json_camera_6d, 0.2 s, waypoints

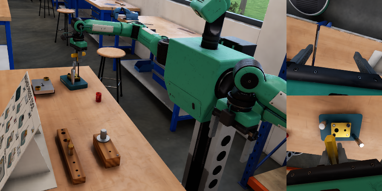R -387 -212 1607, -11 89 44, -71 -38 59, 17. L 235 137 751, -11 89 43, 51 43 -75, 110. Base. Camera 1592, 11 -89 -43
{"right": {"position": [-0.387, -0.212, 1.607], "rotation": [-0.696, 0.249, -0.673, -0.710, -0.378, 0.594], "gripper": 0.017}, "left": {"position": [0.235, 0.137, 0.751], "rotation": [0.854, -0.136, 0.502, 0.508, 0.426, -0.749], "gripper": 0.110}, "base": [0.000, 0.000, 0.000]}

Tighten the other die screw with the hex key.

{"right": {"position": [-0.389, -0.226, 1.601], "rotation": [-0.664, 0.260, -0.701, -0.739, -0.372, 0.562], "gripper": 0.000}, "left": {"position": [0.235, 0.137, 0.751], "rotation": [0.854, -0.136, 0.502, 0.508, 0.426, -0.749], "gripper": 0.110}, "base": [0.000, 0.000, 0.000]}
